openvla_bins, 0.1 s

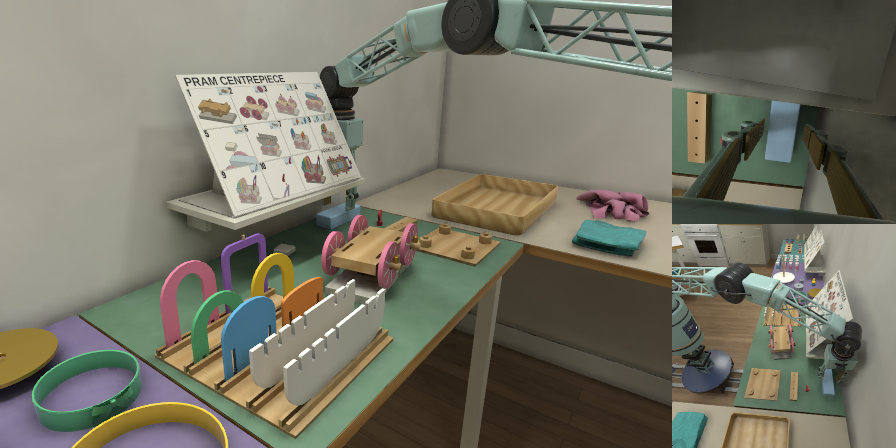R 6 -74 1357, -1 94 34, -79 -22 57, 77. Base. Camera 462, 0 -94 -34

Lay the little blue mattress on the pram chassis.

128 132 130 128 128 128 112 128 128 128
